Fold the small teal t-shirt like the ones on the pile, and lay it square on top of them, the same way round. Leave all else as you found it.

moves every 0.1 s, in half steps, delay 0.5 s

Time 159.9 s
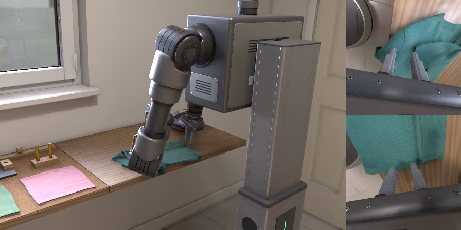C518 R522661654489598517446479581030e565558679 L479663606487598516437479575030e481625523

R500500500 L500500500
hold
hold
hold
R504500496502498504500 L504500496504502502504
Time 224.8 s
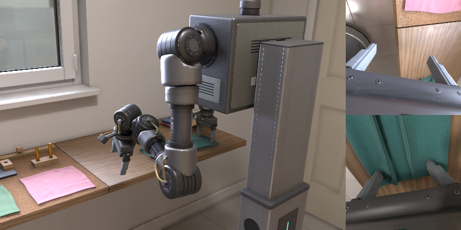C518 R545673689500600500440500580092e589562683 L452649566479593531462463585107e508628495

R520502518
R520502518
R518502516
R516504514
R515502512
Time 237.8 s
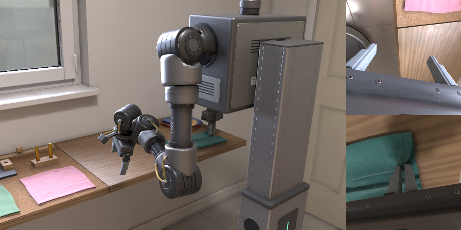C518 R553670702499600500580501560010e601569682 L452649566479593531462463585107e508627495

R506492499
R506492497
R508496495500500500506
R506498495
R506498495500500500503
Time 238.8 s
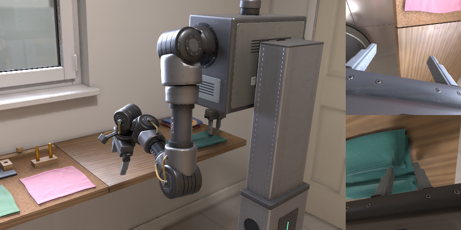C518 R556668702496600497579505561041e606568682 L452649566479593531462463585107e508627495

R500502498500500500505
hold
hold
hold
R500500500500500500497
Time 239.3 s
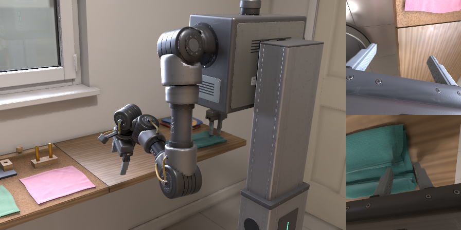C518 R557669701496600498579505561044e607568682 L452649566479593531462463585107e508627495

hold
hold
hold
R500500500500502498500
R500502500
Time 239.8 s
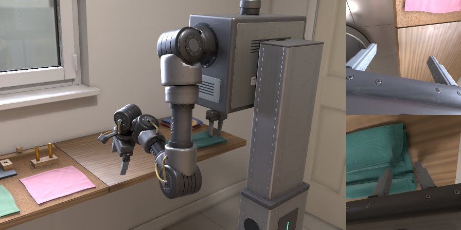C518 R557670701496600498579505561049e608568682 L452649566479593531462463585107e508627495

R500504500
hold
R500504500
R500504500
R500506498
R500504500
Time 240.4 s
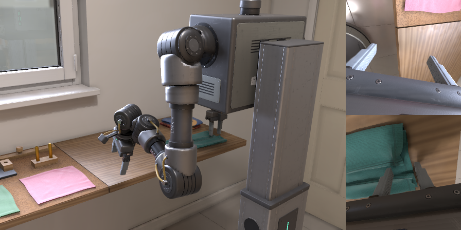C518 R557670701497600497580504560046e607568682 L452649566479593531462463585107e508627495

R500504500
R500504500
R500506500
R500504500
R500504500
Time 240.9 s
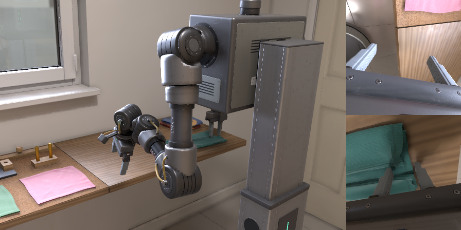C518 R557671700497600497580504560046e606569682 L452649566479593531462463585107e508627495

R500504498
R500506498
R500504498500500500497
R498504498
R498504498
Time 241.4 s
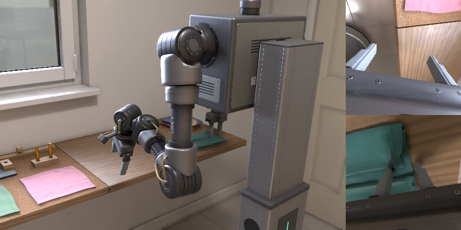C518 R557672701497600497580504560046e606570681 L452649566479593531462463585107e508627495

R498506498500500500497
R498504498
R498504496500500500497
R496506496
R498504498498500500497
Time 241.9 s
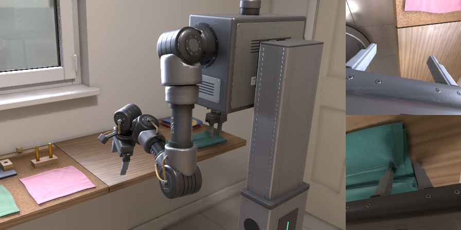C518 R557673700497600497580504560043e606570681 L452649566479593531462463585107e508627495

R498504496
R498504498500500500497
R498504496500500500500
R498504498500500500497
R498504496
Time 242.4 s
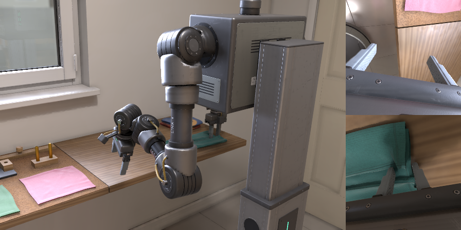C518 R556674700497600498580504560037e605571681 L452649566479593531462463585107e508627495

R498504498498500500497
R498504496
R498504498498500500497
R498504496
R498504498500500500497
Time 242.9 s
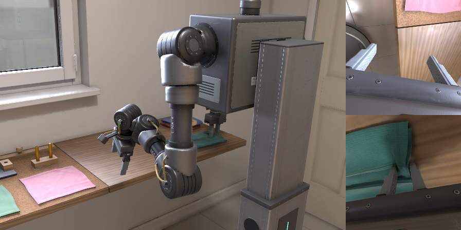C518 R556674699496600497580505560027e605571681 L452649566479593531462463585107e508627495

R498504496500500502500
R498504498498500502497
R498504498
hold
hold
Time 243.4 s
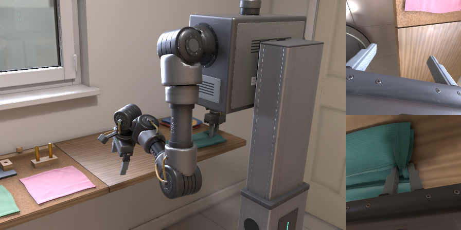C518 R555674699495600496580506560021e605571681 L452649566479593531462463585107e508627495

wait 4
R500502498
hold
hold
R500504500
hold
R500502500
hold
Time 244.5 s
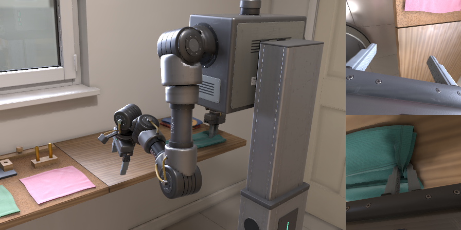C518 R554674698494600495580508560015e605571681 L452649566479593531462463585107e508627495

hold
hold
R500504500
hold
R500502500
hold
hold
hold
hold
hold
R500504500
hold
R500502500
hold
hold
R500504500
hold
R500502500
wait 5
R500504500
hold
hold
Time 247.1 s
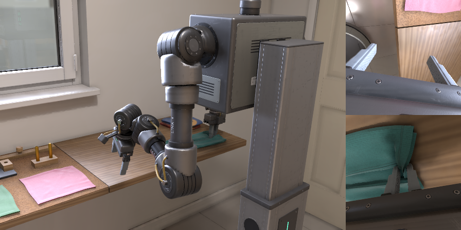C518 R554674698494600495580508560015e605571681 L452649566479593531462463585107e508627495

R500502500
hold
hold
hold
hold
R500504500
hold
R500502500
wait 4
R500504500
hold
R500502500500500500497
hold
R498502498500500500497
R498504498500500500497
R498504498
R498502498500500500497
R496502498
R496502498
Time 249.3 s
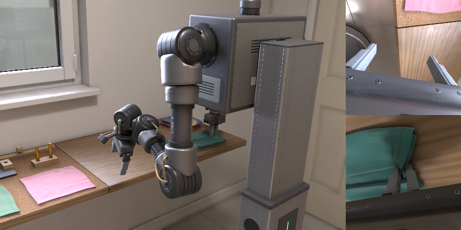C518 R554674698494600495580508560013e605571681 L452649566479593531462463585107e508627495

R498502498500500500497
R498502498
hold
hold
hold
